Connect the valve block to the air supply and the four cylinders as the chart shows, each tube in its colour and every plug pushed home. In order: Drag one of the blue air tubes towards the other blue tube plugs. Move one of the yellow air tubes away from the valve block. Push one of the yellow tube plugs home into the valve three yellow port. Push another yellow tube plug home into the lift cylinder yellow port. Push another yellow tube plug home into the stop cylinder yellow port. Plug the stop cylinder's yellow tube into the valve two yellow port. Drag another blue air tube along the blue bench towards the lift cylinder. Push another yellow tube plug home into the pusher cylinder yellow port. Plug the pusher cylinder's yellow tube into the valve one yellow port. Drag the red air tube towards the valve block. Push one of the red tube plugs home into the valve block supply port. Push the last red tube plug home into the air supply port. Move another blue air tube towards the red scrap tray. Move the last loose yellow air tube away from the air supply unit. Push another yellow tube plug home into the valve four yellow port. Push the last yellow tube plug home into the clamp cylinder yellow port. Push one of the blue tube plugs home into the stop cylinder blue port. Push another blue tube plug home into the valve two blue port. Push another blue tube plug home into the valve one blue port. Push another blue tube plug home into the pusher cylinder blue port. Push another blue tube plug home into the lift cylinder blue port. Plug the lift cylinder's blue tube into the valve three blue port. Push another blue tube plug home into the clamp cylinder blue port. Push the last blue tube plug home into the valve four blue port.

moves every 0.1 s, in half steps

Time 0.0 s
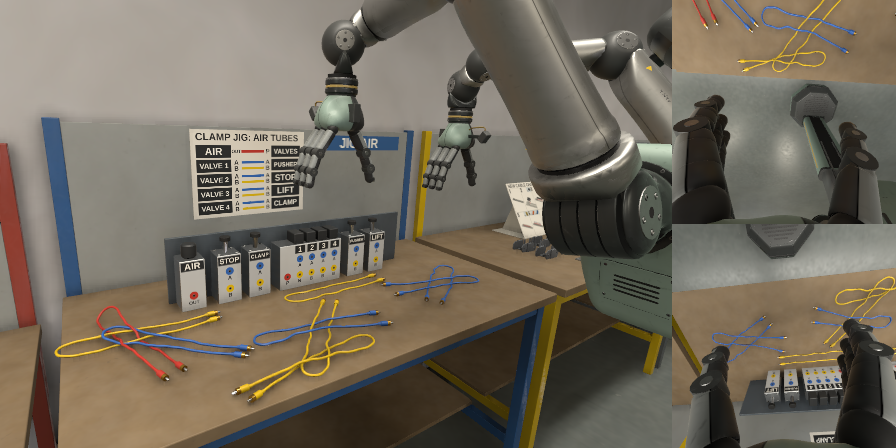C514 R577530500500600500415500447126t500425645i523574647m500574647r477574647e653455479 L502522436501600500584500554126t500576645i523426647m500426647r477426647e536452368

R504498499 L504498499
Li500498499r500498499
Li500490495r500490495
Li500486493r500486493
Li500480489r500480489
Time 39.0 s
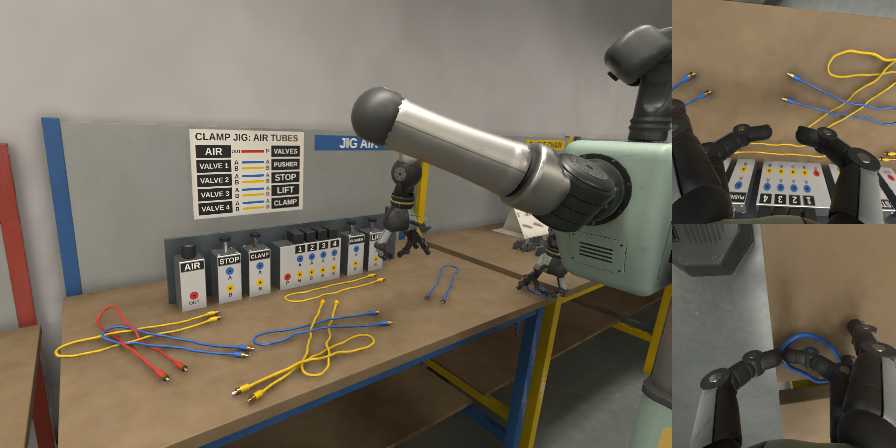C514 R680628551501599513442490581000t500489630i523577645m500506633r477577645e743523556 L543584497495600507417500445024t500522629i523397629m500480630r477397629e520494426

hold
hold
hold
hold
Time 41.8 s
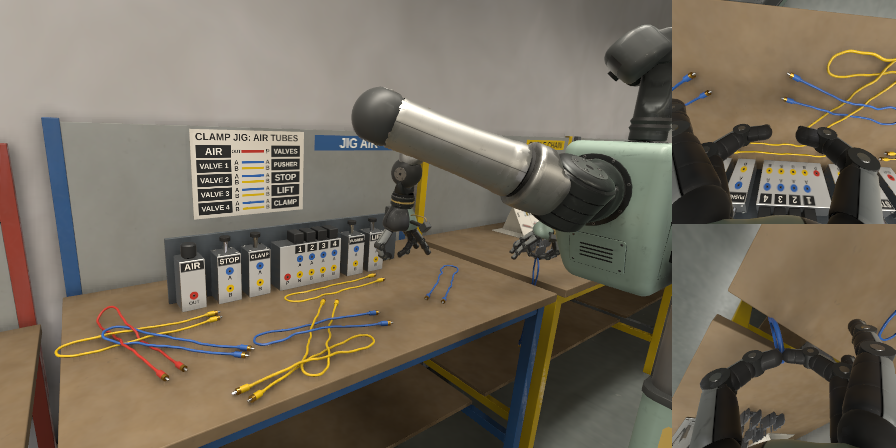C514 R681603574490598519403486519000t500489630i523578645m500505632r477577645e758519545 L543583497495600507417500445024t500522629i523397629m500480630r477397629e520494426

R499458542504454499500t500521483m500469471
R500458540504454499500
R500458540504454501500t500521483
R497454539503456501500e500482500
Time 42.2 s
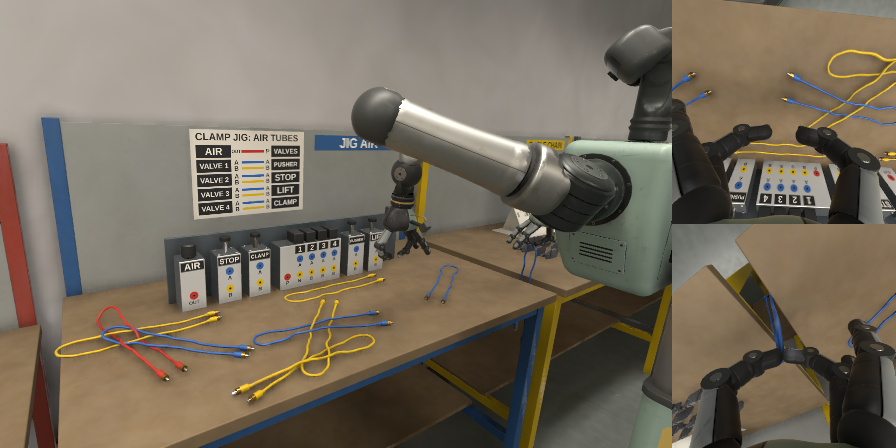C514 R681594584483597517402486483000t500490630i523578645m500505632r477577645e759518544 L543584497495600507417500445024t500522629i523397629m500480630r477397629e520494426

R498446534503462503500
R496434528502472506500
R497430518501482508500
R497426511499490509500
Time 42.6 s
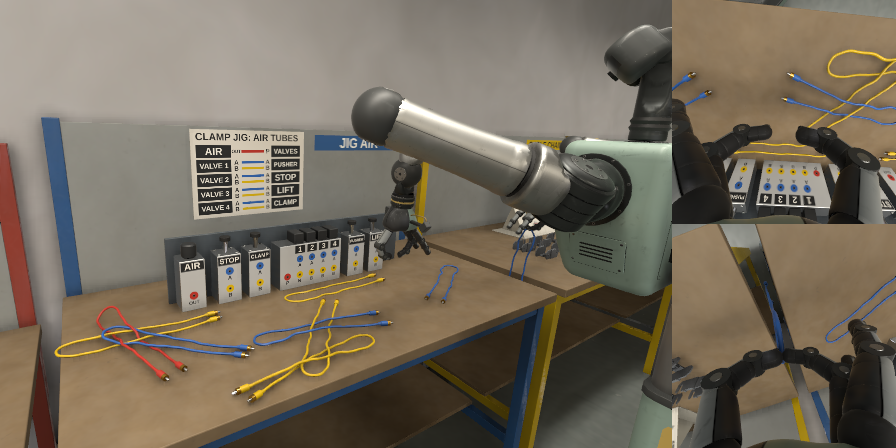C514 R680581590475596513409482462000t500490630i523578645m500506632r477577645e759515543 L543584497495600507417500445024t500522629i523397629m500480630r477397629e520494426

R497428505499498509500
R497426503499500509500e497478499
R497426503497500509500m500469470e499468496
R497426503497502509500e498462494
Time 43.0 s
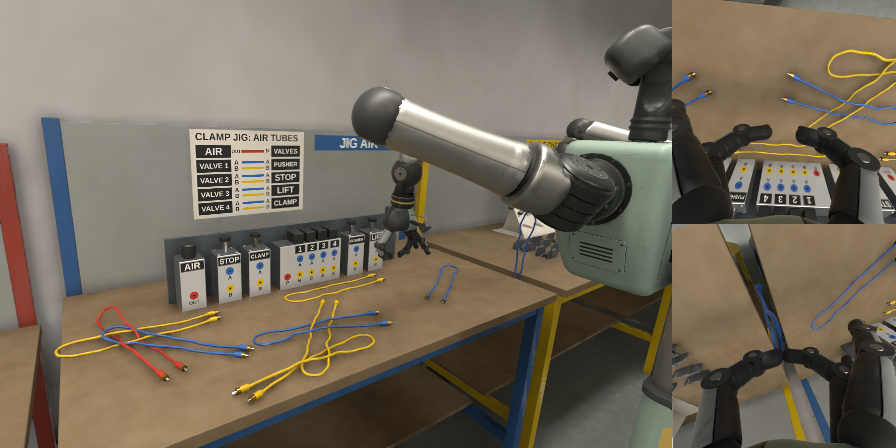C514 R679565592468594511411475461000t500490630i523578645m500506633r477577645e760510542 L543583497495600507417500445024t500522629i523397629m500480630r477397629e520494426

R497428503497502509500e499460492
R497426503499500511500e497456490
R497426503499500509500e496460493
R499426503497502509500e492460494
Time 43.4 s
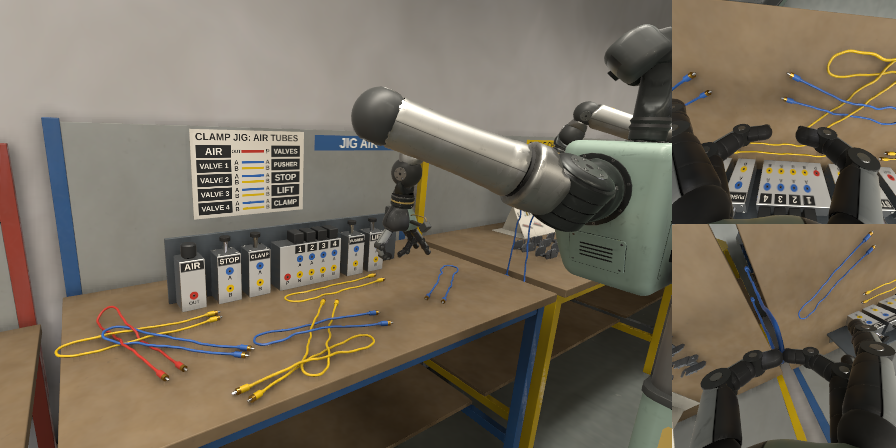C514 R678549593461592510413467462000t500490630i523578645m500506633r477577645e760502540 L543583497495600507417500445024t500522629i523397629m500480630r477397629e520494426

R496432501497502509500e493460492
R496434501499500509500e491462492
R498442501499500509500e492470494
R498452501498500507500e492472494
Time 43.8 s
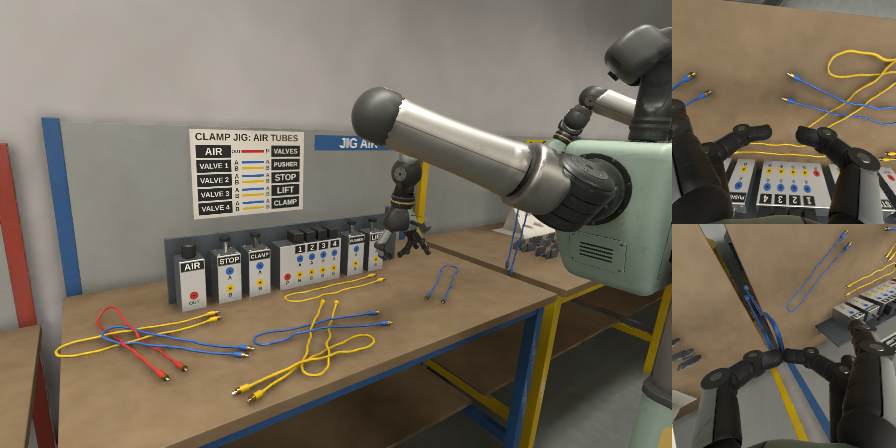C514 R678537594456589508415461463000t500490630i523578645m500506633r477577645e759495538 L543584497495600507417500445024t500522629i523397629m500480630r477397629e520494426

R498462501499500504500e491476497
R497472499499500504500e493482498
R499484498
hold
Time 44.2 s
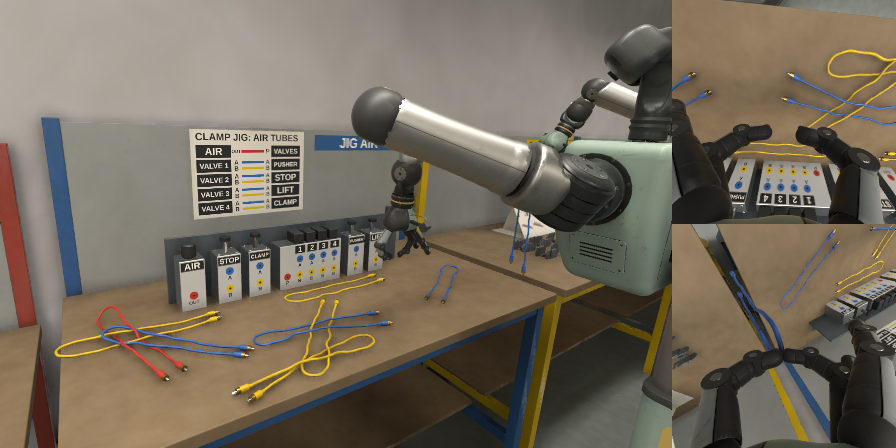C514 R677530594452587507417457464000t500490630i523578645m500506633r477577645e758491537 L543583497495600507417500445024t500522629i523397629m500480630r477397629e520494426

hold
hold
hold
R499498496
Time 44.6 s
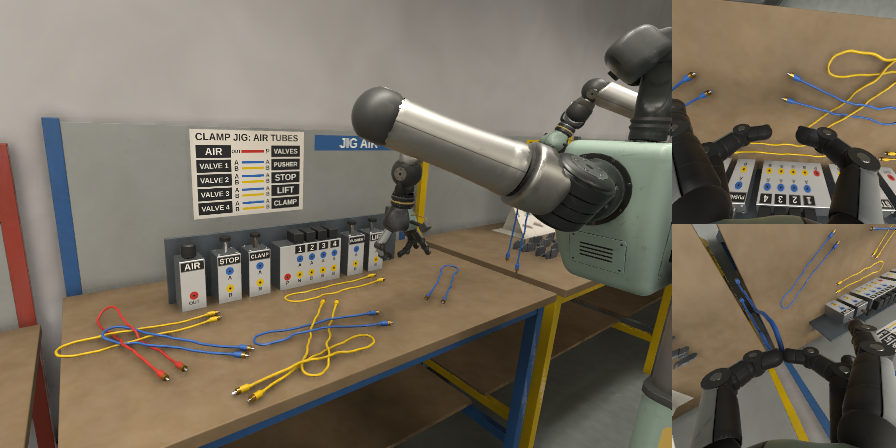C514 R677530594452587507417457464000t500490630i523578645m500506633r477577645e758491537 L543583497495600507417500445024t500522629i523397629m500480630r477397629e520494426

R498498494
hold
hold
hold
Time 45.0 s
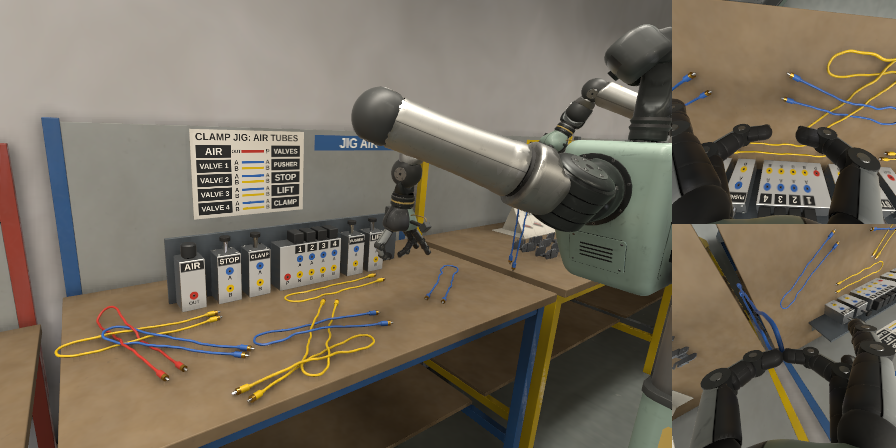C514 R677530594452587507417457464000t500490630i523578645m500506633r477577645e758491537 L543583497495600507417500445024t500522629i523397629m500480630r477397629e520494426

hold
hold
hold
hold
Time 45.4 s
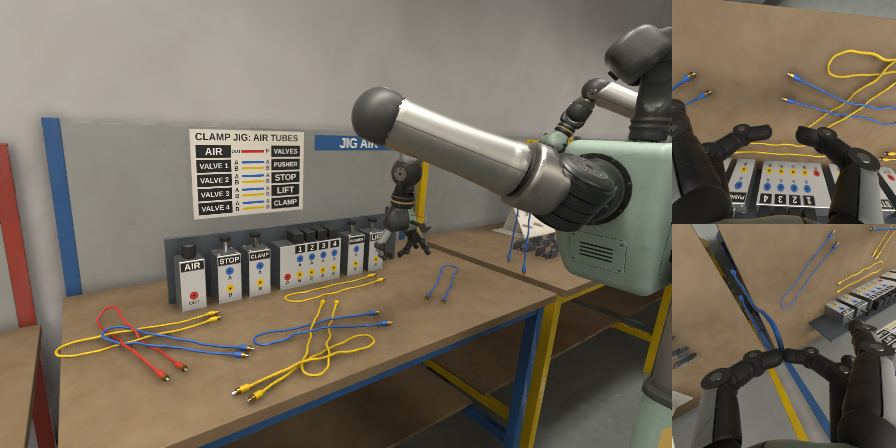C514 R677530594452587507417457464000t500490630i523578645m500506633r477577645e758491537 L543583497495600507417500445024t500522629i523397629m500480630r477397629e520494426

hold
hold
hold
hold
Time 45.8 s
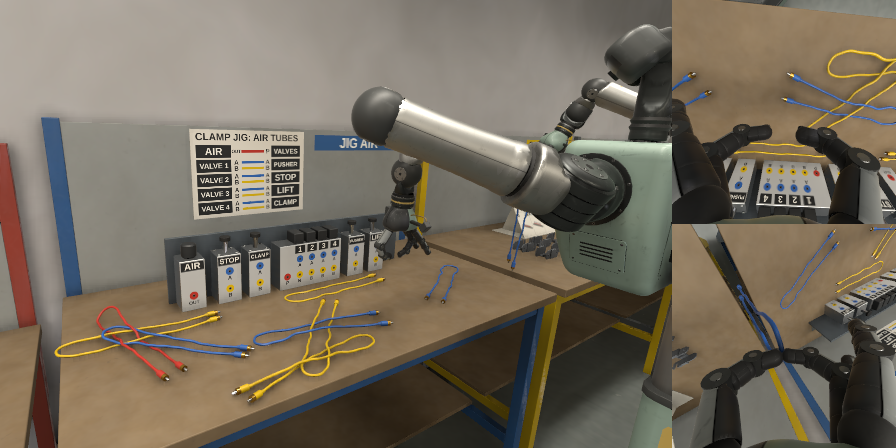C514 R677530594452587507417457464000t500490630i523578645m500506633r477577645e758492537 L543583497495600507417500445024t500522629i523397629m500480630r477397629e520494426

hold
hold
hold
hold
